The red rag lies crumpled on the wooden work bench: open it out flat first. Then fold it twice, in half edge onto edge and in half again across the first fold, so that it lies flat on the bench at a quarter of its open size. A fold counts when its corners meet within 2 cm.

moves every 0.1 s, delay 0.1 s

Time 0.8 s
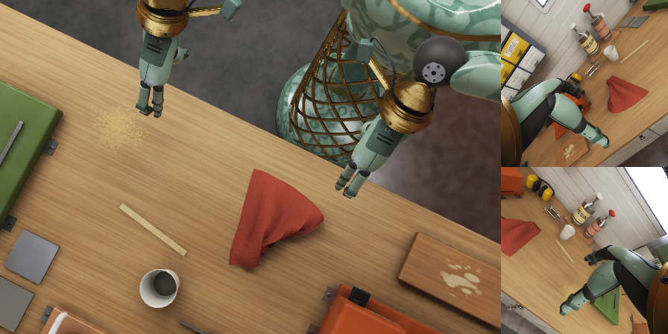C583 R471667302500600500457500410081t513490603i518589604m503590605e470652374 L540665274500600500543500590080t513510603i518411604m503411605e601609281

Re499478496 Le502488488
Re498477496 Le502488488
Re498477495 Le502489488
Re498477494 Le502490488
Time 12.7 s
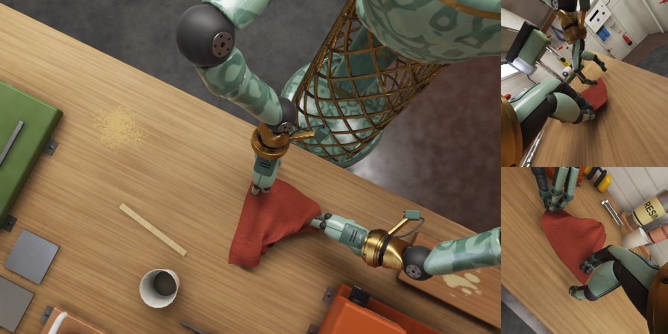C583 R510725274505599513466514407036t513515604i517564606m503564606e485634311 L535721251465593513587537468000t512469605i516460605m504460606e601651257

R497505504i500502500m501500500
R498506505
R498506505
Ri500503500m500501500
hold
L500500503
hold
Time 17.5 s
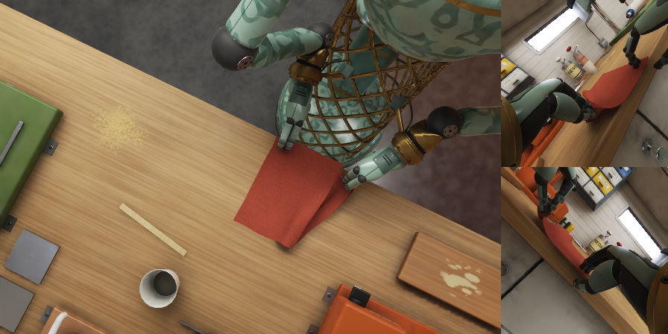C583 R521729293480582446472442423021t513531604i518564605m503566606e492676322 L548720270462588472571547553000t515468605i516460605m504462605e634689301

Ri500499500m500499500
Rt500503500
Rt500503500
hold
Rt500503500
Rt500503500
Rt500503500
Rt500503500
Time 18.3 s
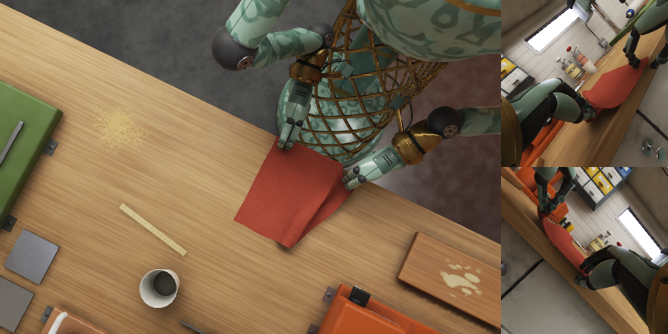C583 R521730293480582446472442423016t513536604i518564605m503566605e492676322 L548720270462588472571547553000t515468605i516460605m504462605e634689301

Rt500503500
Rt500504500
Rt500502499i500497500m500498500
Rt499500500i500496500m500496500
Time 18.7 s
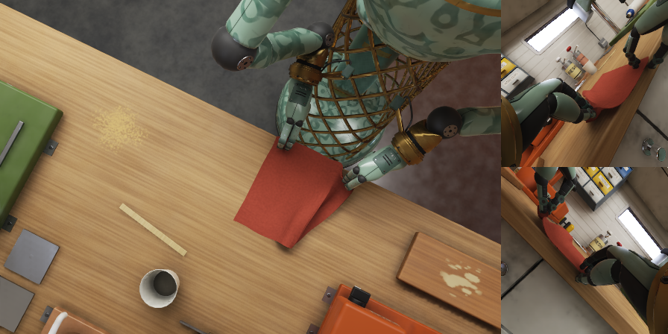C583 R521730293480582446472442423013t513540605i518564605m503566605e492676322 L548720270462588472571547553000t515468605i516460605m504462605e634689301

Rt500501500i500495500m500495500
Ri500494500m500494500
Rm500497500
Rt500505498i500497499m500498499
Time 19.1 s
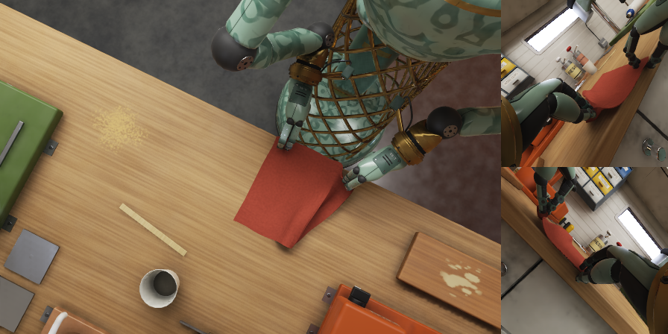C583 R521729292480582446472442423012t513539605i518563606m503564606e492676322 L548720270462588472571547553000t515468605i516460605m504462605e634689301

Rt501510497i500493499m500496499
Rt501514495i500490498m500494499
Rt501511496i500491498m500495499
R499503502t501506498i500494499m500496499
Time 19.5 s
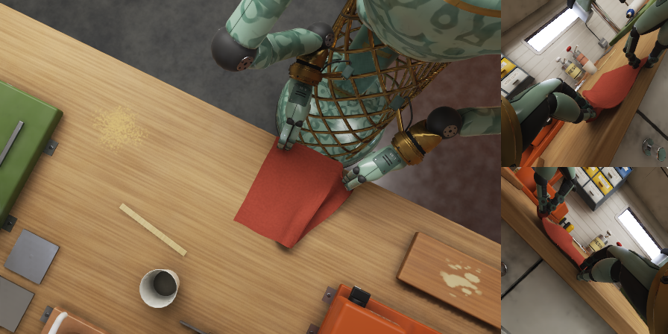C583 R521729293480582446472442423007t513544603i518563605m503564605e492676322 L548720270462588472571547553000t515468605i516460605m504462605e634689301

R499502502e501499498
R498501501e499499500
R498500501e499499499
R498500501e500499498
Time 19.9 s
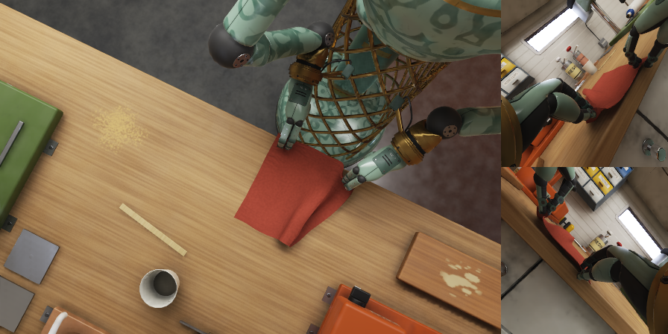C583 R521729293480582446472443423006t513544604i518562605m503561605e491676324 L548720270462588472571547553000t515468605i516460605m504462605e634690301

R499499501e500498498
R499498500t500505498e500498499
R498499500e500499499
R498499500e500499498
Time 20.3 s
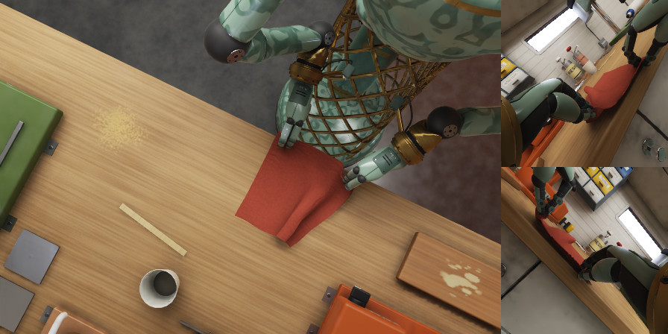C583 R520728292480582447472443423002t514546603i518560605m503561604e489676326 L548720270462588472571547553000t515468605i516460605m504462605e634689301

R498499500e500499498
R498499500e501499498
R498499501i500498500e501500499
R498499501e501500498
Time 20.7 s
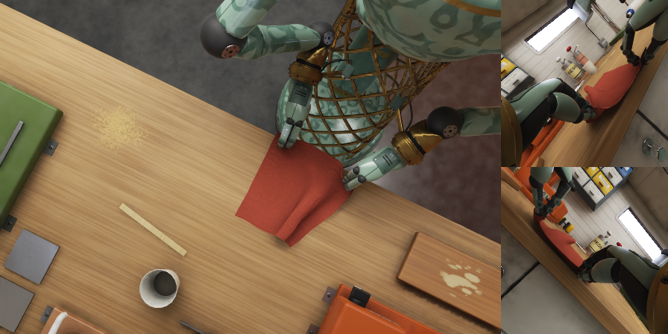C583 R520727292480582447472443423002t513545603i518558605m503561604e488676328 L548720270462588472571547553000t515468605i516460605m504462605e634689301

hold
Rt500504498i500497499m500499500
Rt500505498i500496499
Rt501506498m500498500
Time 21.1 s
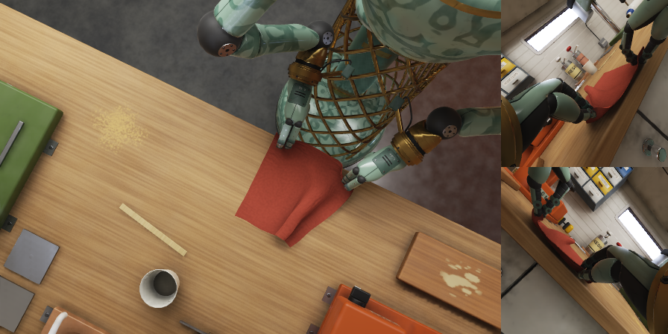C583 R520727292480582447472443423000t513546602i518558605m503560604e487676328 L548720270462588472571547553000t515468605i516460605m504462605e635689301

R500501502t501507497i499495499
Rt501508497i499494499
Rm500499500
Ri500493499
hold
Rt501508496
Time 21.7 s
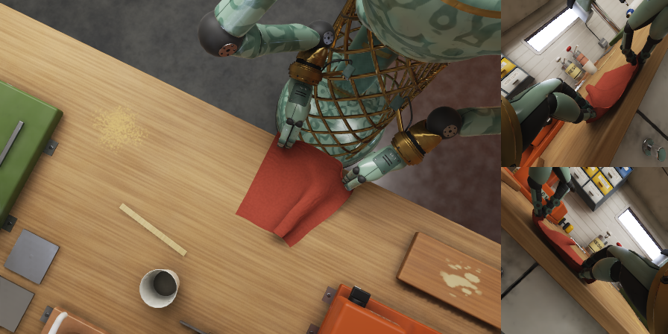C583 R520727292480582447472443423000t513547602i518558605m503558604e487676328 L548720270462588472571547553000t515468605i516460605m504462605e635689301

Ri500493498
hold
Rm500499500
hold
Rt501507497
R498502503
hold
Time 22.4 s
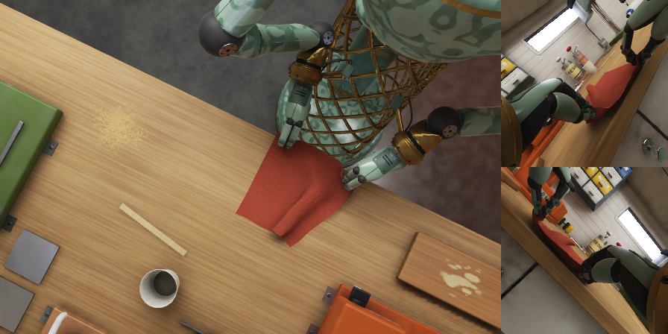C583 R520727292480582447472443423000t513548602i518558605m503557604e487676328 L548720270462588472571547553000t515468605i516460605m504462605e635689301

hold
hold
R499501502
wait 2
R497489497503499499500e494491497 L499489499502495499500e502494485
R495475491506499498500e485480496 L500476495503489497500e496496481
R491463485509500496500e482468491 L499466491504483495500e486502484
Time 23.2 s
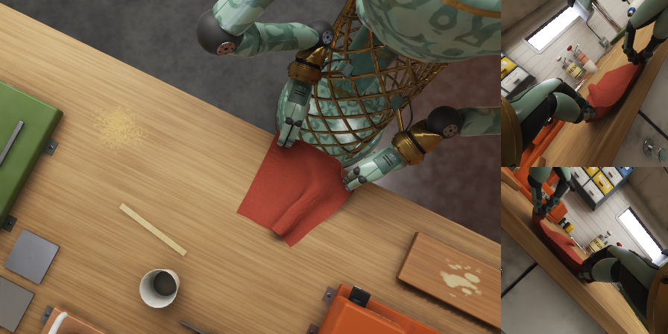C583 R519723291481584450472446421000t513548602i518558605m503557604e483672329 L549717269465589471568545557000t515468605i516460605m504462605e633690298

R489456481511500496500e481458488 L498461489505480495500
R488454478511499496500e484451488 L496460484504483496500e469500472
R486455475510499496500e488448488 L493462478503488496500e469493461
R485459471506499498500 L489465473501492498500e474483456
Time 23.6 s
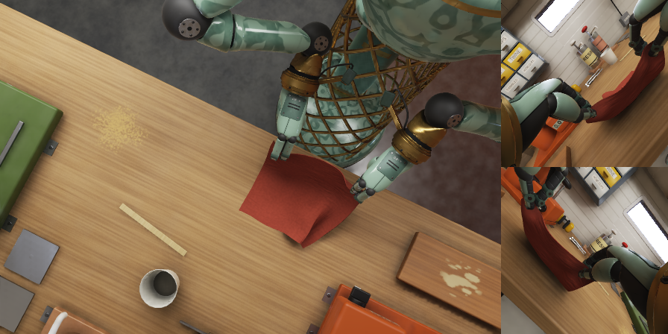C583 R515704281487593464470462413000t513548602i518558605m503557604e473651329 L548700261478593470554537576000t516467605i516459605m504462605e616692289

R482463467501500499500 L486468470500495499500e483473452
R480467465499502500500 L484470467499497500500e491465454
R478470464498502501500 L482472466498498501500e497462459
R477472463 L482474466e500461466
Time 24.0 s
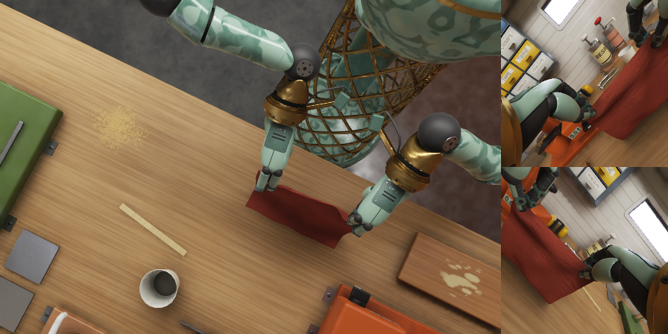C583 R508687265488594467469465412000t514548602i518558605m503557604e471637330 L542686246481593470549536580000t516467605i516459605m504463605e607679270

R478474465498502500500 L483476469499499501500e502463473
R482479472 L486480475499499501500e502472482
R487486482499501501500 L490485482498499501500e502484491
R492493493 L494492491
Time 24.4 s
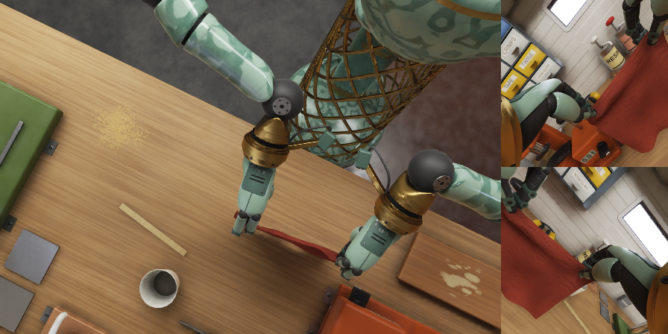C583 R501677250487593466467464413000t514548602i518558605m503557604e473632329 L536676233481593468547537580000t517467605i516459605m504463604e603667262

R497499500 L498498500499500500500
hold
L499501503
R498502503
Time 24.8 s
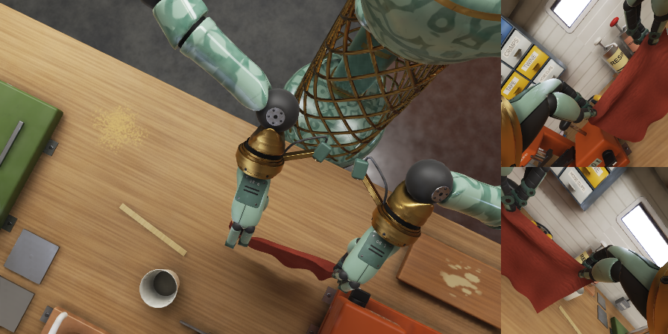C583 R500675248487593465467463413000t514548602i518558605m503557604e473631328 L535674231481592467547538580000t517467605i516459605m504463604e603666262

hold
hold
hold
hold
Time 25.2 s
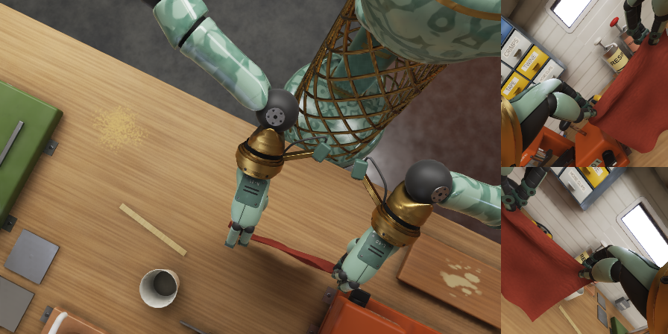C583 R499675248487593465467463413000t514548602i518558605m503557604e473631328 L535675231481592467547538580000t517467605i516459605m504463604e603666262

hold
hold
hold
hold
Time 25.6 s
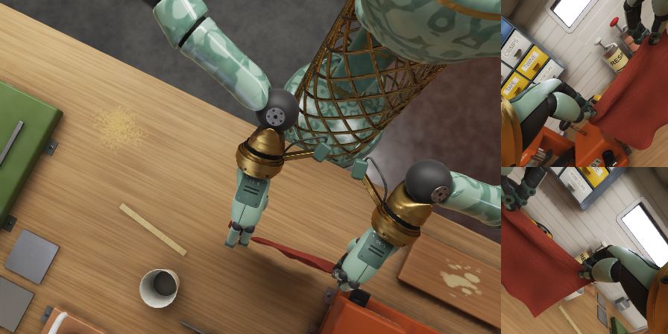C583 R500675248487593465467463413000t514548602i518558605m503557604e473631328 L535675231481592467547538580000t517467605i516459605m504463604e603666262

hold
hold
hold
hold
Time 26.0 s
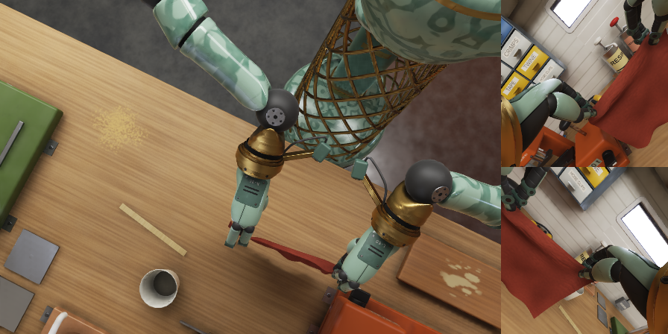C583 R500675248487593465467463413000t514548602i518558605m503557604e473631328 L535675231481592467547538580000t517467605i516459605m504463604e603666262

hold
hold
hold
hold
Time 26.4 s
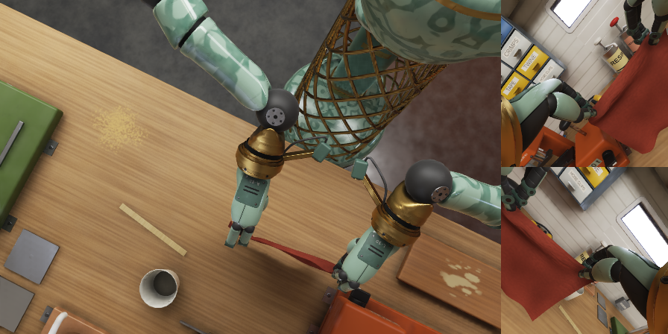C583 R500675248487593465467463413000t514548602i518558605m503557604e473631328 L535675231481592467547538580000t517467605i516459605m504463604e603666262

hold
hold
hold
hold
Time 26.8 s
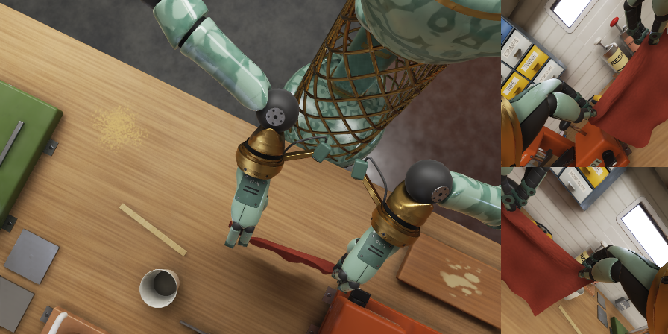C583 R500675248487593465467463413000t514548602i518558605m503557604e473631328 L535675231481592467547538580000t517467605i516459605m504463604e603666262

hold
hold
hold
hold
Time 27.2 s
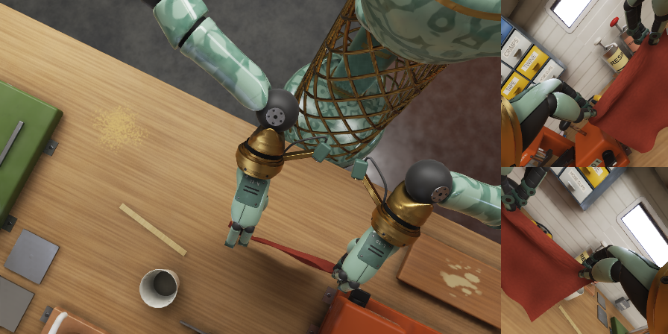C583 R500675248487593465467463413000t514548602i518558605m503557604e473631328 L535675231481592467547538580000t517467605i516459605m504463604e603666262

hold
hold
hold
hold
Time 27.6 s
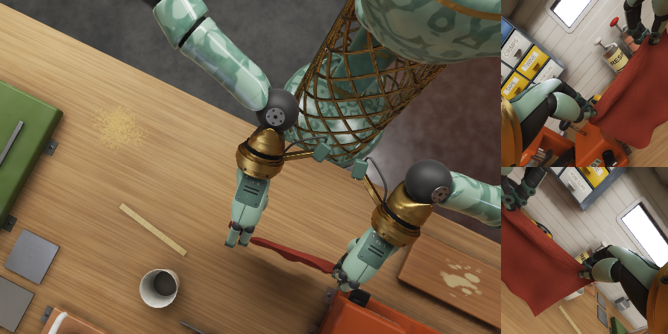C583 R500675248487593465467463413000t514548602i518558605m503557604e473631328 L535675231481592467547538580000t517467605i516459605m504463604e603666262

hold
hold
R503511511499500500500 L503511511499500500500
R507523521497500501500 L507522520497500501500
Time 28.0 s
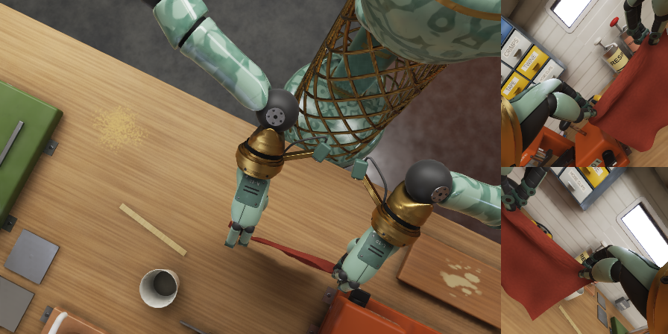C583 R500676249487593465467463413000t514548602i518558605m503557604e473632328 L535675231480592467547538580000t517467605i516459605m504463604e604667263

R510533528496500502500 L511531526496500502500e528522513
R513538532496499502500 L513538531495501502500e532525518
R514540534496499502500 L514540533495501502500e533523520
R514541534496500502500 L514540533495500503500e532519521
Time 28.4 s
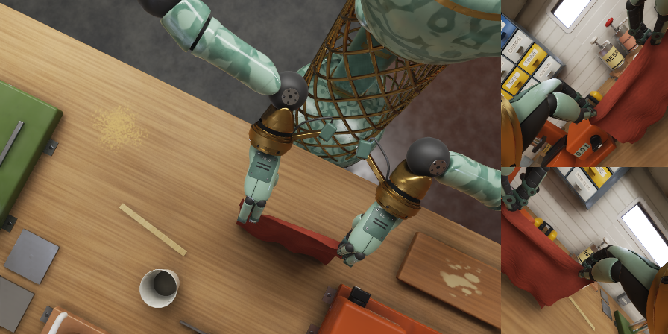C583 R505690260485590460469457415000t514548602i518558605m503557604e472644329 L541689242477589461546545577000t517467605i516459605m504464604e613679271

R514541533496500502500 L513541533495500503500e531515522
R515541532496499502500 L513541532495501502500e530511523
R514541532495499502500 L513540532495501502500e528508522
R514540532495499502500 L514539531495500502500e524505520
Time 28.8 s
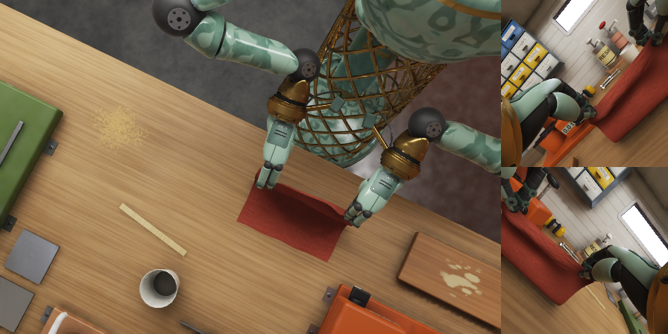C583 R512708274483587454470451418000t514548602i518558605m503557604e477660328 L547706256473585455544553573000t517467605i516459605m504464604e622687283

R513534529497499502500 L512533528496500502500e519502515
R511528524498500501500 L509526523498501501500e515500509
R508522520499500500500 L506521518499501500500
R505517516 L505517514
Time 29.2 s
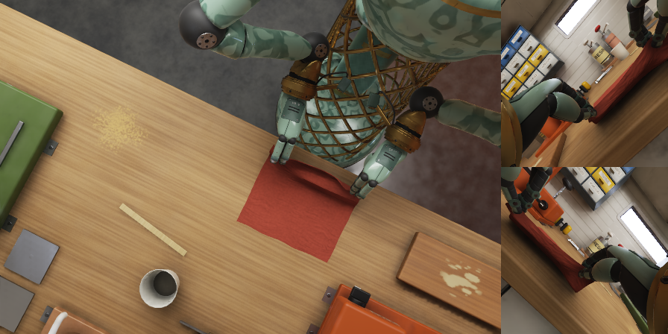C583 R518721285481584449471446421000t514548602i518558605m503557604e483672329 L552720267470582451543557570000t517467605i516459605m504464604e626690291

R502510509 L503510509
hold
L499501502
hold
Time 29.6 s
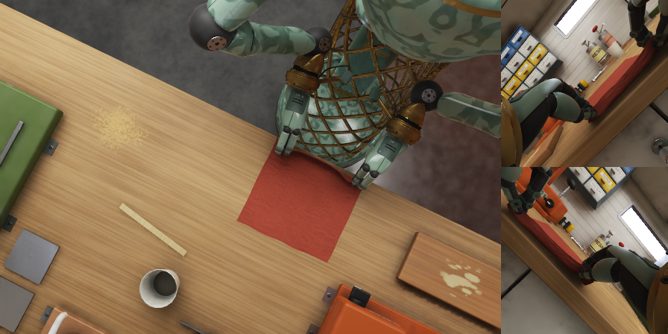C583 R519725288482584449472446421000t514548602i518558605m503557604e484674330 L553723270470582451543557570000t517467605i516459605m504464604e627690292

R499501502
hold
hold
L499502502
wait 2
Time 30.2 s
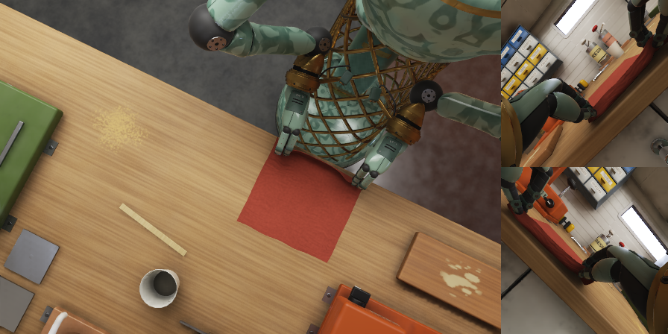C583 R519725288482584449472446421000t514548602i518558605m503557604e484674330 L553723270470582451543557570000t517467605i516459605m504464604e626690292

L499501502
hold
Rt500504498i499494499 Lt497486495i500509496m500501499
Rt500489502i499499499m500503500 L499500502t497499498i501497500m499489501
R499500502t500477503i500504500m500505501 Lt496513499i502483501m499475503
Rt500470502i500506500m500506501 Lt496518500i501480501m499476501
Lt497517500i501483500
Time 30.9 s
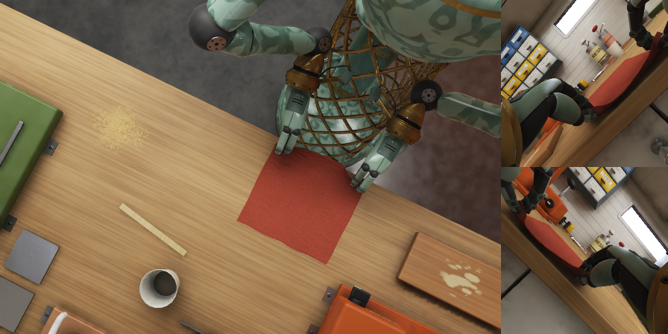C583 R519724288482584449472446421019t513530605i518561605m503562605e484674330 L553723270470582451543557570017t514476605i518447606m503444607e626690292

Rt499485500 Lt499510500i500489500m500492499
Rt499486501 Li500495499
Rt499486501
Rt500493500
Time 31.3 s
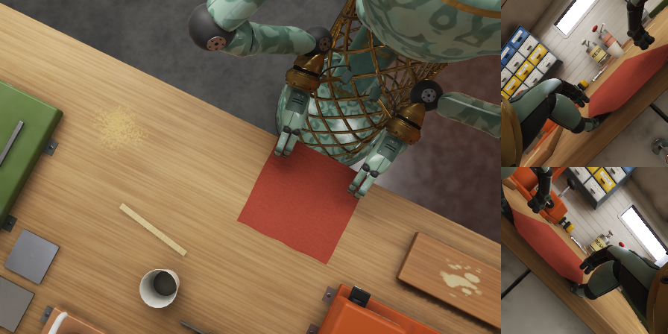C583 R519724288482584449472446421037t512515605i518564605m503564605e484674330 L553723270470582451543557570034t513484604i518437605m503436606e626690292

Rt500499500
Rt500502500 Lt500503500
L499501502
R499500502t500502500 L499500502
hold
R500499503499500500500 L500500504
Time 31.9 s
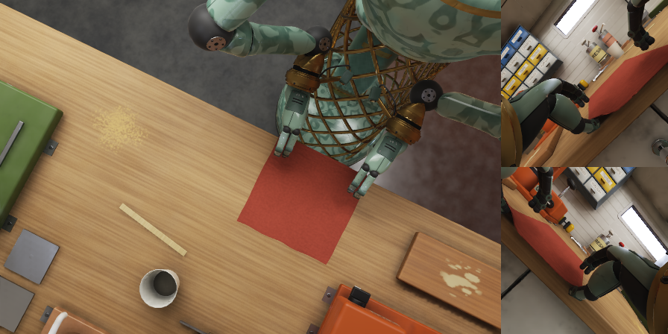C583 R519724288482584449472446421037t512515605i518564605m503564605e484673330 L553722270470582451543557570037t513486604i518436605m503436606e626690292

R501498507498500501500e505505499 L502499508t500499500
R503498509e505507503 L503499511
R503498510e505506502 L503500513
R502498510498500500500e505506500 L503500512
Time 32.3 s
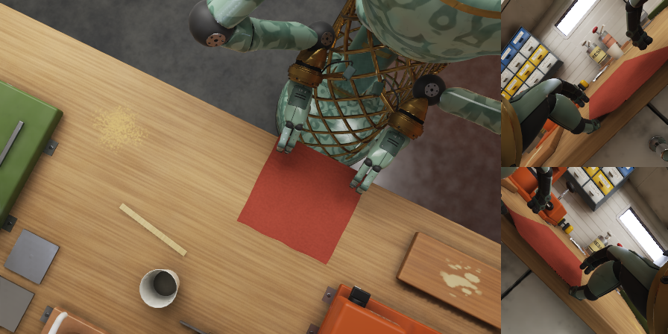C583 R520723291481583448472445422036t513515605i518564605m503564605e484675333 L554722273470582451543557570036t513485604i518436605m503436606e627690294

R502499509e506506499 L503500511
R502500506499500501500e506505498 L502501509500500500500
R500500503
R499501502
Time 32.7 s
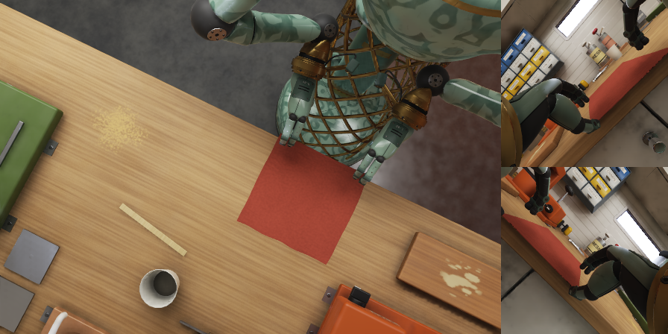C583 R521722293480582447472443423036t513515605i518564605m503564605e484677335 L556721276470582451543558570036t513485604i518436605m503436606e628691295

hold
hold
R499507501e506505497 L499508501
R500513499e507508501 L499515500
R499514499 L499516499
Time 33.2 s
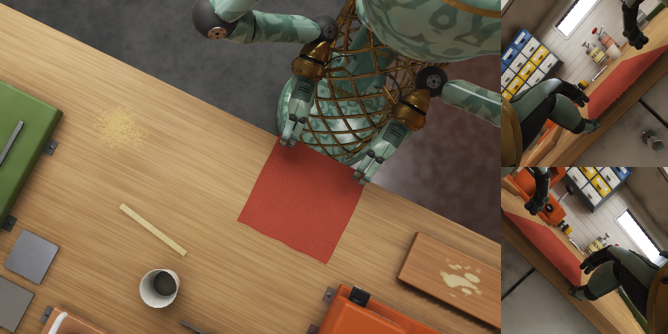C583 R521725292480582447472443423036t513515605i518564605m503564605e485679337 L556724276470582451543558570036t513485604i518436605m503436606e628691295

R499513500 L499513499
R499512500 L499511500
R499510500 L499509500
L499506501
